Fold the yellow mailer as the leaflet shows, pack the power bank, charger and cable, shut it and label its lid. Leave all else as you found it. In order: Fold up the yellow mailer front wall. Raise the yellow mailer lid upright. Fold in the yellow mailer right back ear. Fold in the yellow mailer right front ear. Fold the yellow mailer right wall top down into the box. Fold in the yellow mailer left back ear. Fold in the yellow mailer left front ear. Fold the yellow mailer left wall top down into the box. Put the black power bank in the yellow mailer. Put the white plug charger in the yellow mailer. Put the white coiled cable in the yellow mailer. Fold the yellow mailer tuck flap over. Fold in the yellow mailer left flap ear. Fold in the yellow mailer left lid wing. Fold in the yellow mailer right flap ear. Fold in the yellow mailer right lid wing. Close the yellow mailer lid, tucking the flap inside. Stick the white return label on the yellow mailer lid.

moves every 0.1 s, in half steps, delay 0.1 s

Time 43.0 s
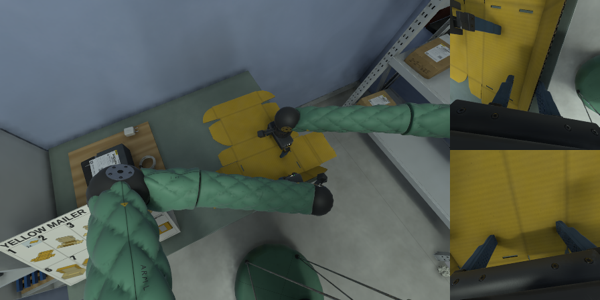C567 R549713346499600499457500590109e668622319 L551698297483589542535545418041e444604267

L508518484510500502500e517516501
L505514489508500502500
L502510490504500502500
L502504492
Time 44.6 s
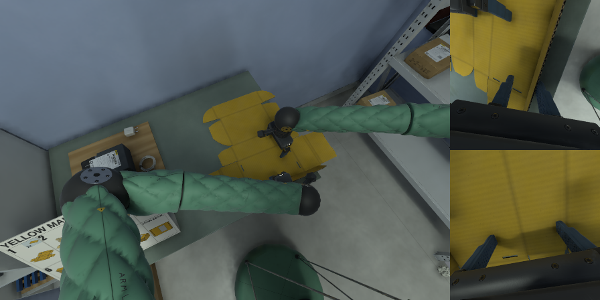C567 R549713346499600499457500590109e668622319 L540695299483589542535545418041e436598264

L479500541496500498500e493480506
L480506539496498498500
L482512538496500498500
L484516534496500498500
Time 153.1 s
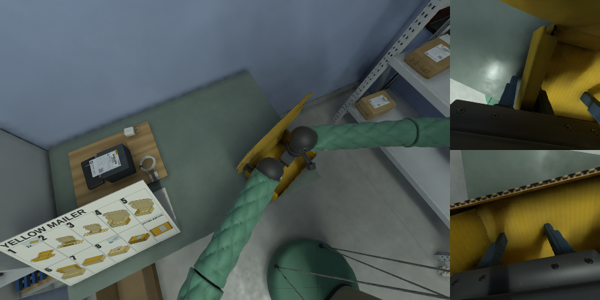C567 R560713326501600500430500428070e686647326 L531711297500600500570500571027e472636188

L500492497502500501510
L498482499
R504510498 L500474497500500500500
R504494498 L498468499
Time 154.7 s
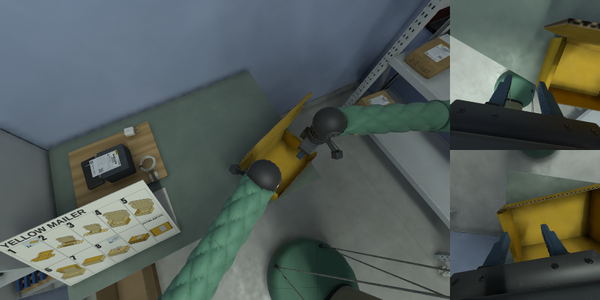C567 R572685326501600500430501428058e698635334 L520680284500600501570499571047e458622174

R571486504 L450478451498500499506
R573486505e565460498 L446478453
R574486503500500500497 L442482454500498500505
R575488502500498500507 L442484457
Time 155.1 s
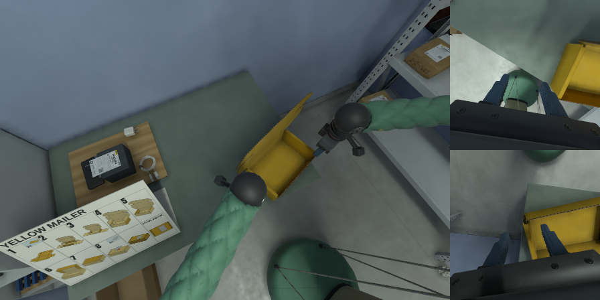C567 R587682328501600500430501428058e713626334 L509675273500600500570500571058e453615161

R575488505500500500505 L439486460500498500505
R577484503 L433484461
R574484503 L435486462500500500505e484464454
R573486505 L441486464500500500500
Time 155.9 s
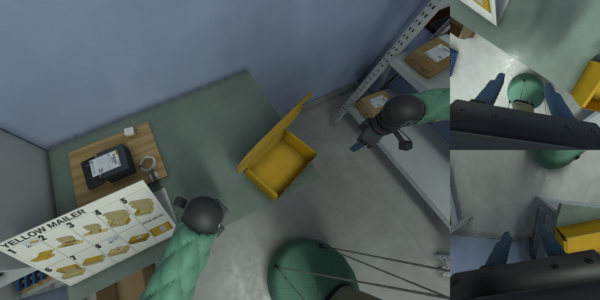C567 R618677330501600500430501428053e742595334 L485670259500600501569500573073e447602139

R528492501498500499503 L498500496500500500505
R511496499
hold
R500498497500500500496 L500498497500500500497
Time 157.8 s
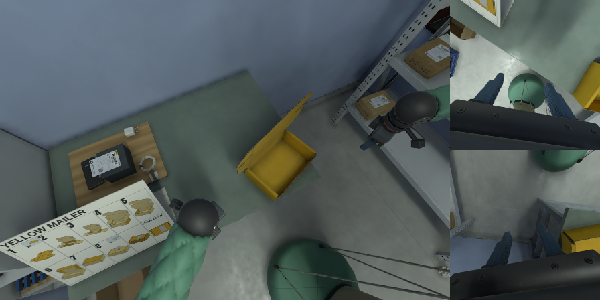C567 R625676331501600499430500428050e747587334 L483670258500600500569500573075e445596139

Le484462521
Le486462522
Le486462522
Le486460525
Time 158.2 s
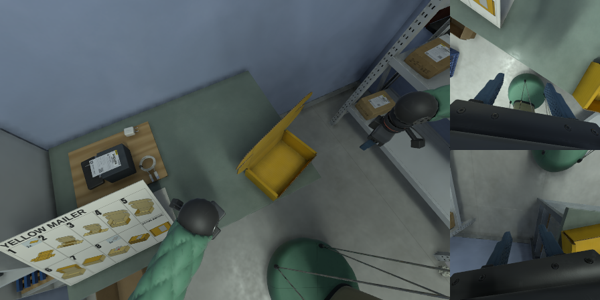C567 R625676331501600499430500428050e747587334 L483670258500600500569500573075e442588142

L500498497e486462525
Le488460526
Le492468522
hold
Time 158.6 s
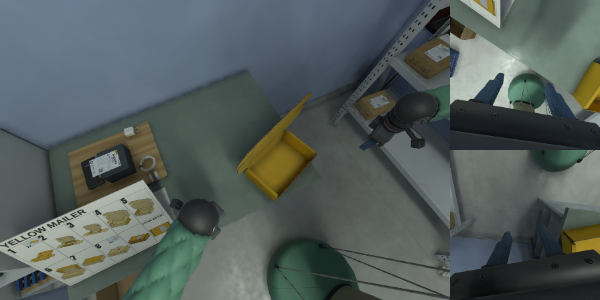C567 R625676331501600499430500428050e747587334 L483670258500600500569500573075e439579145

R501498496
hold
hold
hold
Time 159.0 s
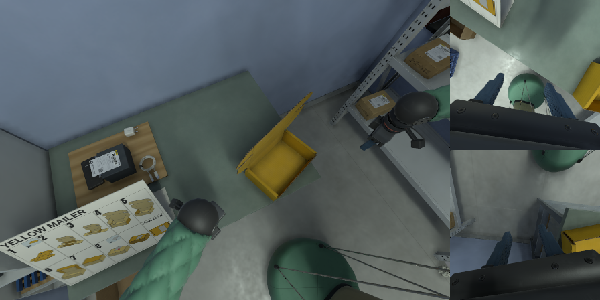C567 R625676331501600499430500428050e747587334 L483670258500600500569500573075e438577146

B501500499
B505503496
B511508490
B518513483
B524518478
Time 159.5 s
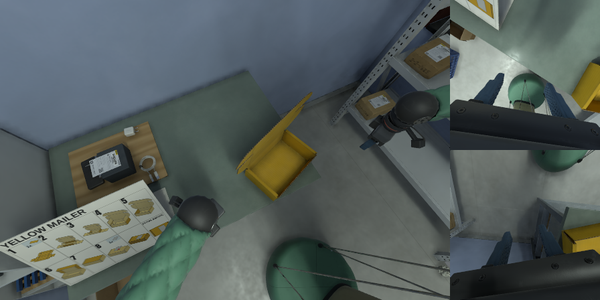C567 R625676331501600499429500429050e746587333 L482670260499600501570500572075e435577150

B530522474
B534524470
B536525467
B538526466
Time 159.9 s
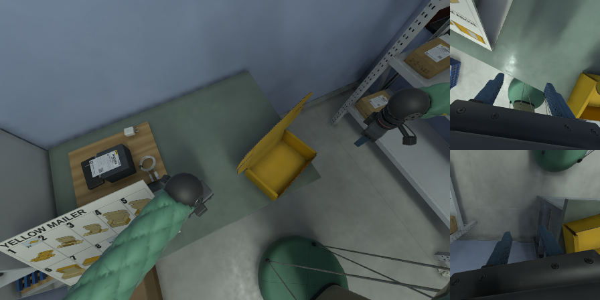C567 R620676334501600499424500435050e742588327 L473671275500600500575500566075e418577167

B537526467
B534524469
B531522472
B527519477
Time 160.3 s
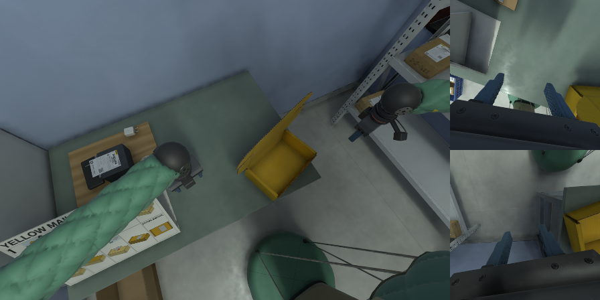C567 R617676339501600499418500443050e738586319 L464670294500600500581500559075e399577193

B521515482
B514510487
B506505493
hold
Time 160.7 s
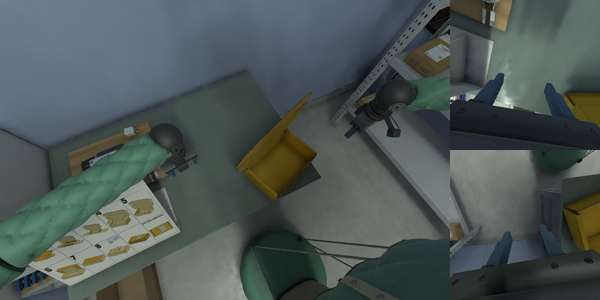C567 R614676342501600499415501447050e734586315 L459671305500600500584500554075e389577208

hold
hold
hold
hold
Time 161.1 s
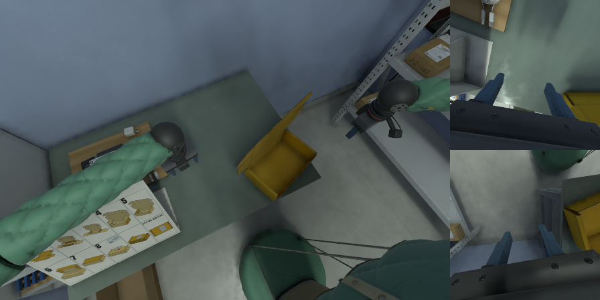C567 R616676341501600499415500448050e734586315 L460670305500600501584500554075e388577209

hold
hold
hold
L487496504
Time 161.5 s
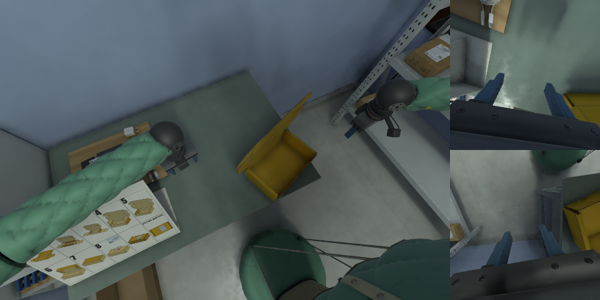C567 R615676342501600499415500448050e734587315 L460670306500600500584500554075e389577209

L470498516500500500504
L451500527
L438500534
L427498539
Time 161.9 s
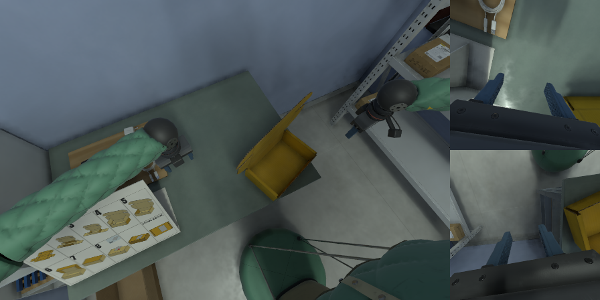C567 R615676341501600499415500448050e734587315 L454670309500600500584500554079e388576209

L424496540e500490513
L425496538
L422494539
L421498536
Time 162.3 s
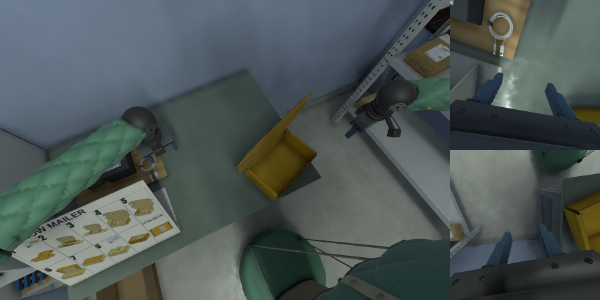C567 R615676342501600499415500448050e734587315 L438670318500600500584500554079e388574210

L421502528502502501504
L419506519e502496510
L415506513
L417506505
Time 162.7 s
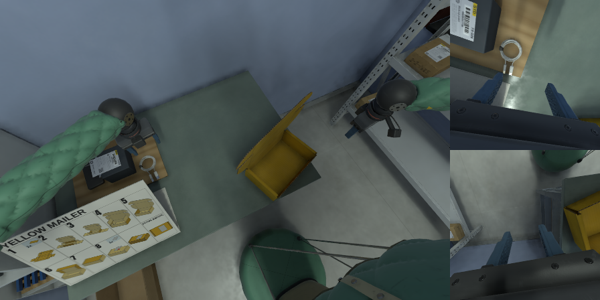C567 R615676342501600499415500448050e734586315 L421671325500600500585500553079e388573210

R499498497 L416510498501500503497
L414510493
L413510490500500500500e500500500
L413510485
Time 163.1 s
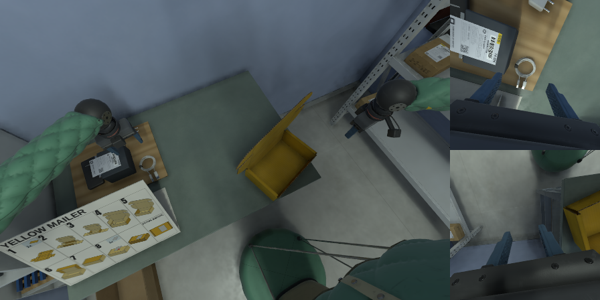C567 R615676342501600499415500448050e734586315 L403674326499600501585500553080e388573208

L411508485
L413510485
L414510488502502501500
L411512489502502501504e504506515
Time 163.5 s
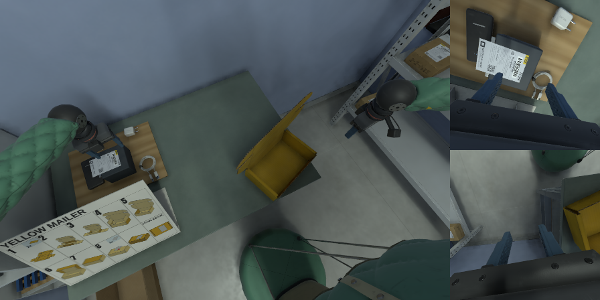C567 R615676341501600499415500448050e734586315 L384676323500600500585500553080e387573205

L407510489
L412508487499500502500
L416510485
L420510485
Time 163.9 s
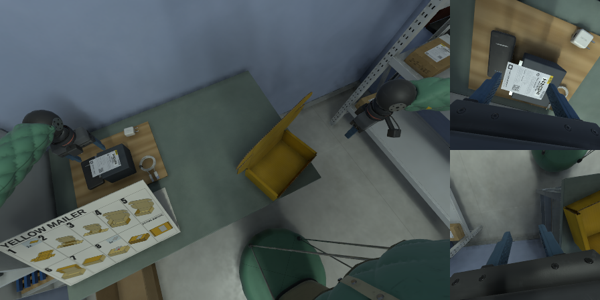C567 R615676342501600499415500448050e734586315 L365679320500600501585500552084e388574206

L428508486e506512528
L443506489
L458500495502500501503
L476498495
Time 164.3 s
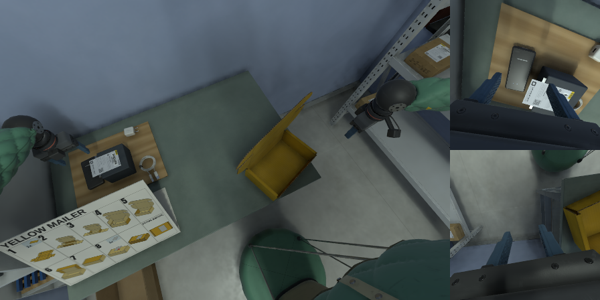C567 R615676341501600499415500448050e734587315 L350682318500600500586500552084e388576208

hold
L502498496499500502495
hold
L503496499
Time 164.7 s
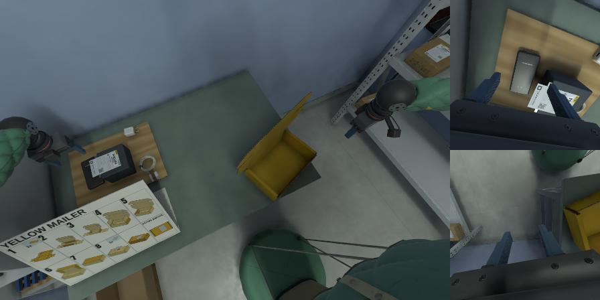C567 R615676341501600499415500448050e734587315 L346682317500600501586500552087e388576208

hold
hold
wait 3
L503496499
hold
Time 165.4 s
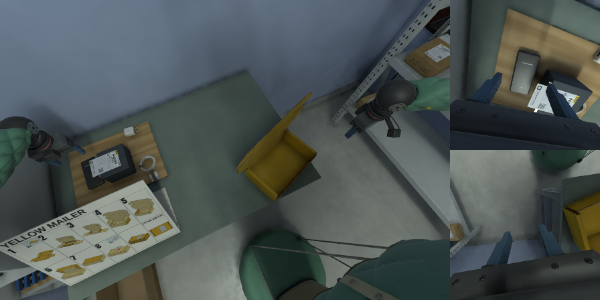C567 R615676341501600499415500448050e734587315 L346682318499600500586500552082e388576208

hold
L501496498
hold
L501496498500500500503
L500504500500502500500
L500514500500502500497
L501526503500502500500
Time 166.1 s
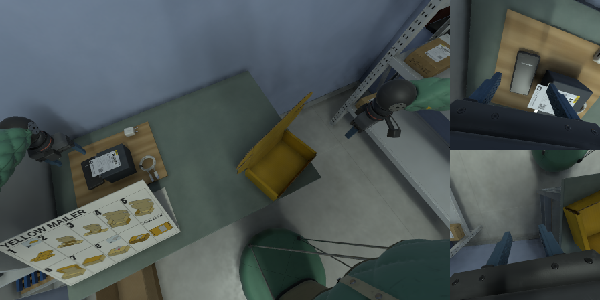C567 R615676341501600499415500448050e734587315 L346683318499600500586500551085e388576209

L500534504
L499540502500502500500
L499544497e516526535
L501546498
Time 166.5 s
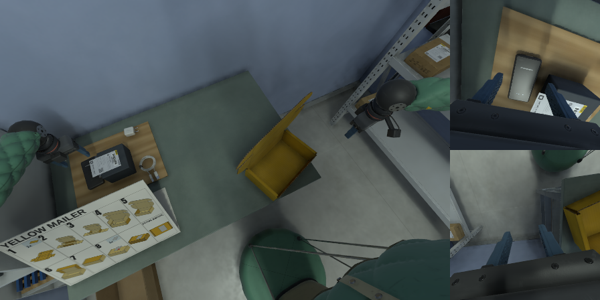C567 R615676342501600499415500448050e734587315 L346691318500600500586500550079e390581212

L500540500502500501500
L500542500
L500544500
L502540501
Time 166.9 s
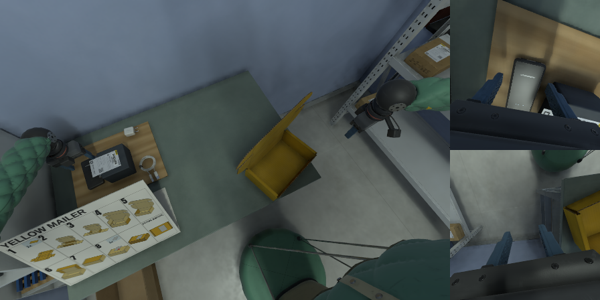C567 R615676341501600499415500448050e734587315 L346701319500600501587500550079e392586216

L500538496
L502530496
L504518497500500500491
L504508496
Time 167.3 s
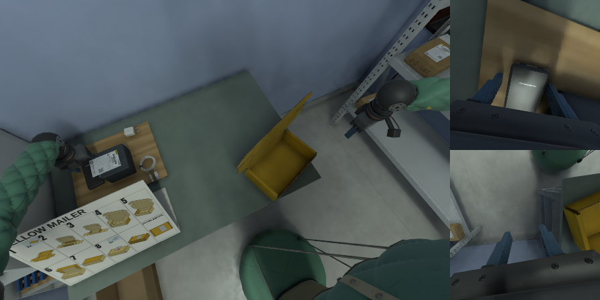C567 R615676342501600499415500448050e734587315 L346709319500600501587500550079e395591219

L506502496
hold
hold
hold
L501496498500500500484
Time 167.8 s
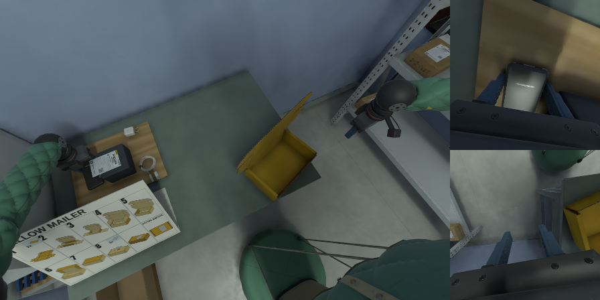C567 R615676341501600499415500448050e734587315 L346710319500600500587500550070e395592220

hold
hold
hold
L501496498500500500490
L501496498500500500490
L501496498500500500490
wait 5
R487502498500498500500 L499492497
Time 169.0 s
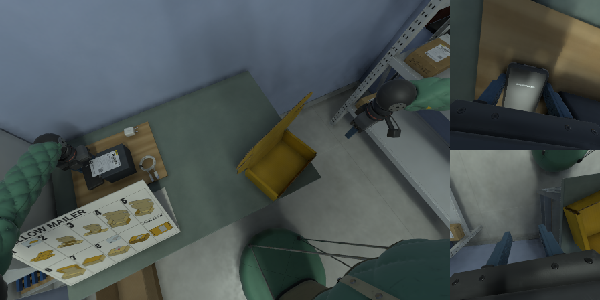C567 R615676341501600499415500448050e734587315 L346710319500600500587500550068e395592220

R472506497500494500503 L497488496
R454512497500492500500 L494480495e504494515
R443514498502490501496 L492476494
R433516495502488501500 L488470492
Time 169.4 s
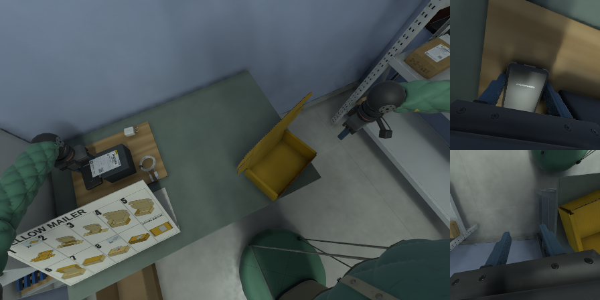C567 R607678341501600499417500444053e730595316 L345708318500600501587500550068e395591219

R428518493500486500491 L490466493
R426518492500486500500 L489460495
R425516494502486501500 L491456496
R427518494502486501500 L496444494500504500500
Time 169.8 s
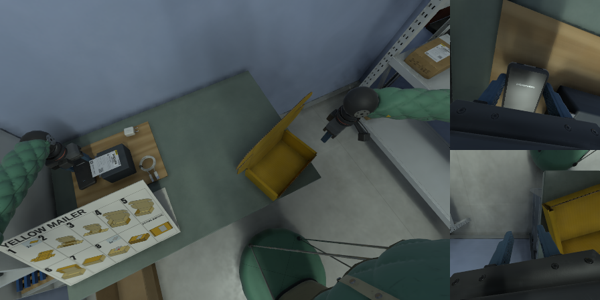C567 R592682340501600499423500436044e718612318 L342702317500600501587500550068e393587217

R431522494500488500496 L504434496500508500500
R438524494500490500500 L512426499500512500500e490468497
R449526494502490501500e438554507 L519428503500512500500
R467534495 L545446509498516499500
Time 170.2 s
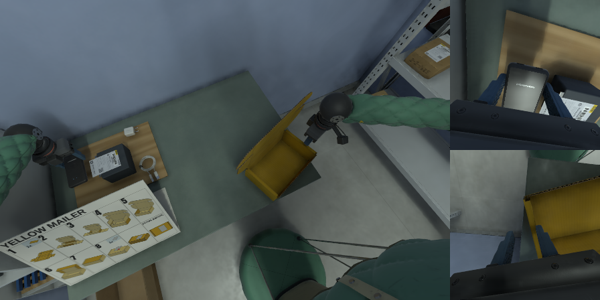C567 R577688339502600500429501429040e704625322 L343689317499600501590500544068e390580211

R484544496 L571468515498520499500
R494548499 L584480524500520500500
R498550499500500500497 L584482524500520500500e504498522
R499548497500500500507 L586486525500522500500
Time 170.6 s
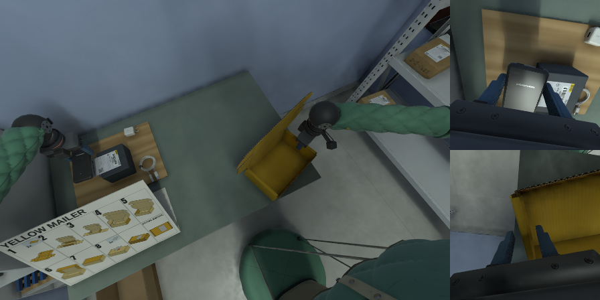C567 R573697339501600500430501428040e698631321 L357683321499600501595500532068e388577208

R499544497e485522490 L584488524498522499500
R501536498 L587490524498522499500
R502524501500500500479 L587486524500520500500e506502532
R502510501 L588486520500520500500
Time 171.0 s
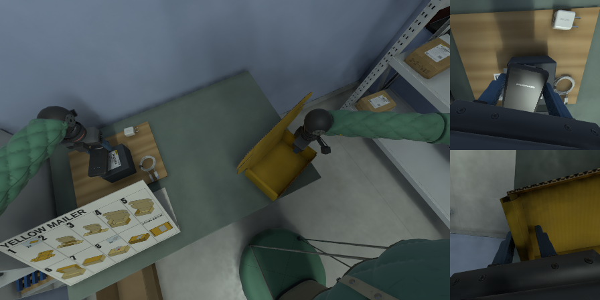C567 R572706338501600500430501428037e697635318 L375681327500600501599500516068e389576210

R503504499500500500473 L589488515500522500500
L591488510498524499500
L588488504498524499500e505502525
L589490498500526500500
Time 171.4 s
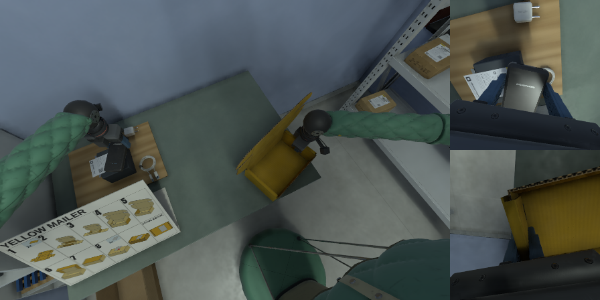C567 R572708339502600499430501428013e696635318 L393680330500600501600500499068e389575212

L590492494500528500500
R504496496500504500500 L589496491498528499500
R504496491502508501500 L594496491498528499500e507504526
R504496488502512501500 L589496491500526500500
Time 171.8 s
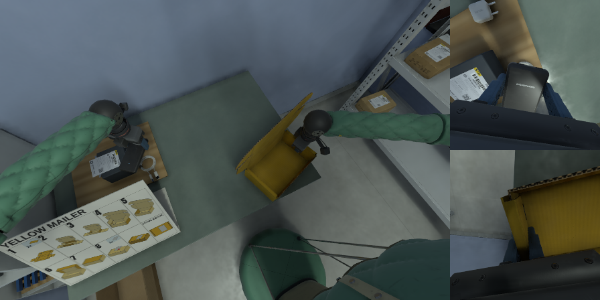C567 R573707338501600499429501430013e697636318 L412679329500600501598500478068e389575214

R504498488500514500500 L588494490500526500500
R504498488500516500500 L588494486498528499500
R503496486502516501500 L587494483498528499500e509504527
R502498483502518501500 L586496481500528500500
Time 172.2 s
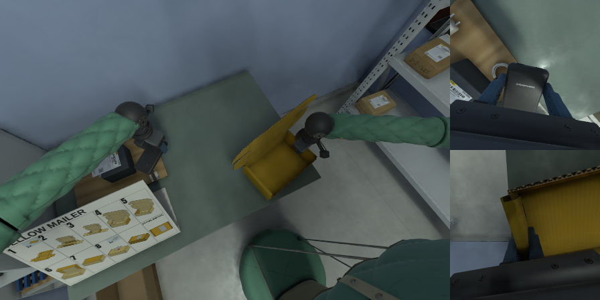C567 R573707336501600499422501438013e697637316 L431679327500600501591500459068e390576217

R502500483500518500500 L581496481500526500500
R502500483500518500500e493522487 L580498471498528499500
R499496484500518500500 L573496463500530500500e505504516
R500498482500518500500 L566498453500532500500
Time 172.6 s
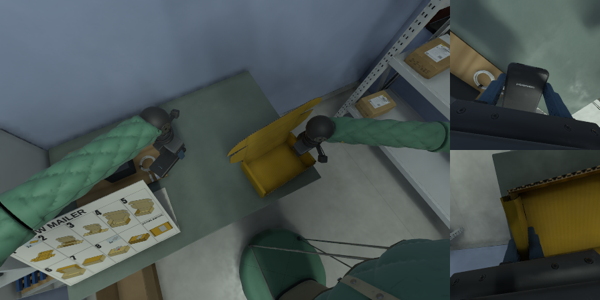C567 R573708332501600499414500449013e698638312 L448679322500600501581500441068e391577220

R500498482502518501500 L560496447500532500500
R500498482502516501500 L557500441498532499500
R499496484500514500500 L548496444500530500500e499500497
R498498486500512500500 L539498453500524500500
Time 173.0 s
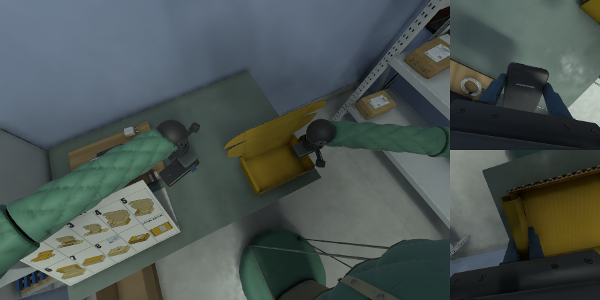C567 R573707329501600499408500460013e698640309 L461679312500600501565500424068e391577218

R496500489500510500500 L529498465500516500500
R498500495500506500500 L514498480497508501500
hold
hold
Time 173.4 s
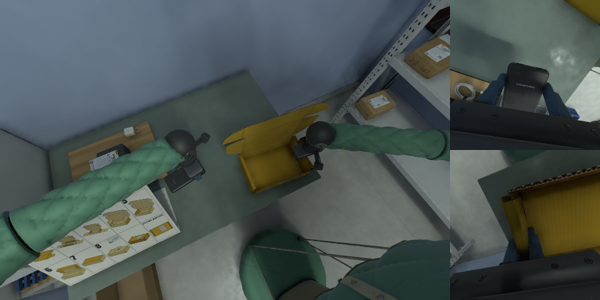C567 R572708327500600499406500466013e697642307 L466679306500600500556500417068e390577217

hold
R503500499501500498511 L509496487500508500500
R501500498501500498521 L518496473500516500500
R501494498 L529498461502522501500
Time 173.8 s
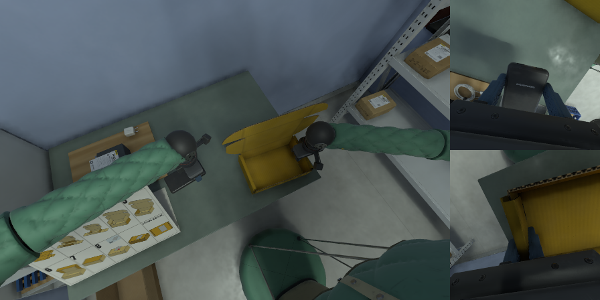C567 R572708327501600499406501465013e697642308 L467679304501600500553500415068e390577216

R501486498 L537500449500528500500
R503474499 L543500446499532502500e501500503
R503466499e499498506 L548498444499536502500
R504456500 L550500449500536500500
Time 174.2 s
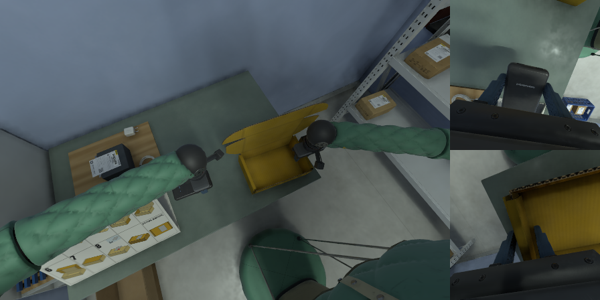C567 R573704327501600499406501466034e697641308 L475680294500600501533501406068e390577214

R505446498 L553504453498536499500
R506436501500500500505 L560502470500534500500e512510539
R510436503500500500503 L571502484499534502500
R529450508 L576502496499532502500
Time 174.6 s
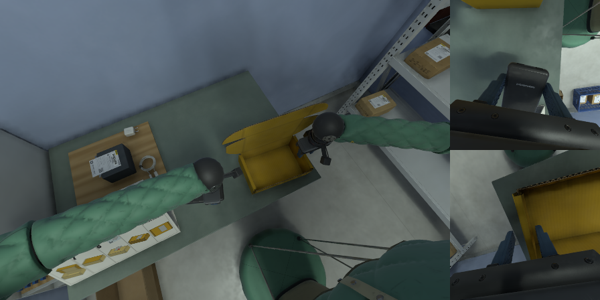C567 R574692328501600499406501466039e699639311 L487681286500600501507501400068e391579218

R552466513e542458501 L577502503500532500500
R567476514 L580502506500532500500
R567478514 L582502510500532500500
R567480514 L580504514500532500500
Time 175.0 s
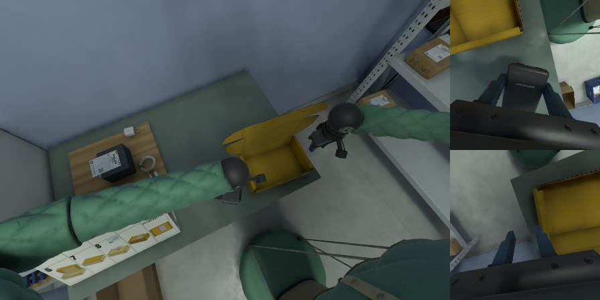C567 R584686331501600499406501465037e708630312 L504683288500600500483500401068e397583233

R566480515500500500505 L572502518500530500500e544512585
R566480515 L569502519502532501500
R564480514500500500503 L563500516502532501500
R563480514 L561500517500534500500
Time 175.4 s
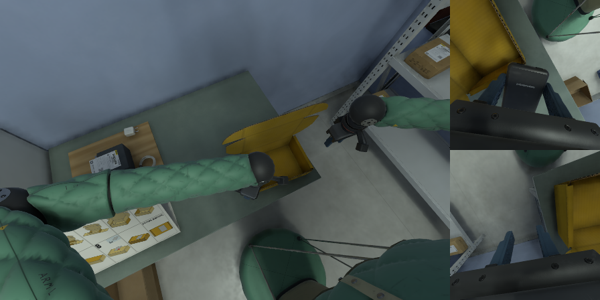C567 R599682335501600499406501465042e721616312 L520684292500600500460500408068e407587251

R556484513e538438495 L555500521500536500500
R547486508 L551498523500536500500
R533488505 L549496522500536500500
R515492501 L548498524500536500500
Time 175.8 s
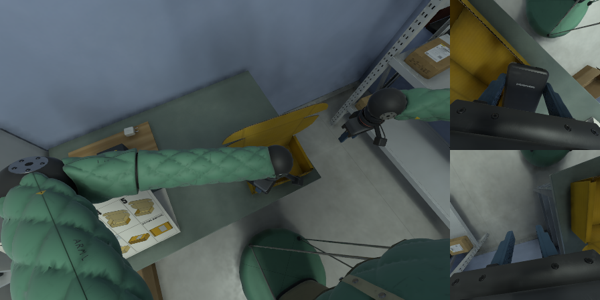C567 R610679337501600499406500465040e731600311 L531684297500600499438500422068e416587265

R503494499 L547500526502536501500
L547502526503536499500
L551502528501534498500e554488558
L554504530500532500500
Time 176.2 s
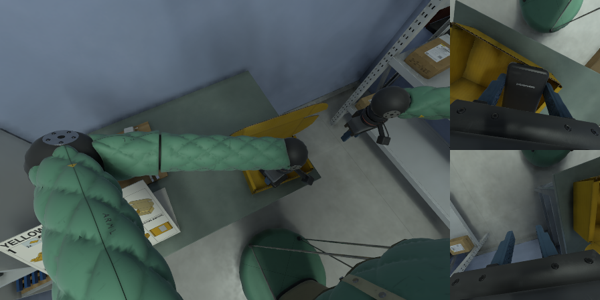C567 R611679338501600499406500465040e732597311 L542686303500600500419500441068e426586277

L555504532502528501500
L557504533502524501500
L554504531500520500500
L545502527500516500500
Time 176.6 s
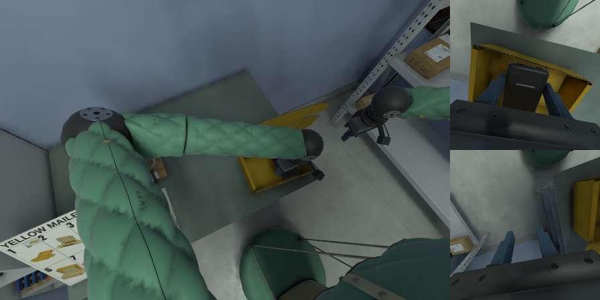C567 R611679338501600499406501465040e732597311 L555687311500600499409499459068e438585289

L533500519503512499500
L518498509503506499500
hold
hold
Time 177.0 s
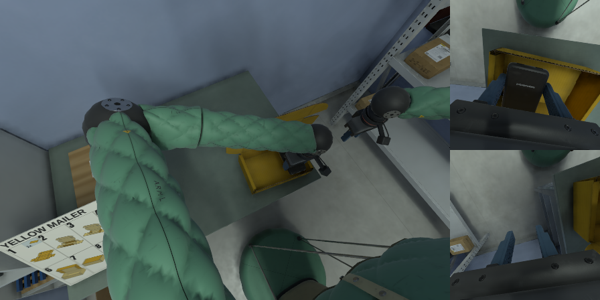C567 R611679338501600499406501465040e732598311 L561688315500600500406500466068e446585294

hold
hold
hold
L499498497
hold
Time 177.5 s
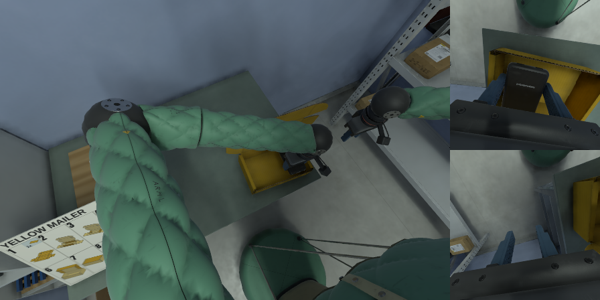C567 R611679338501600499406500465040e732597311 L561688315500600500406500466068e446585294

hold
hold
L498506499
L497516501
L497526501
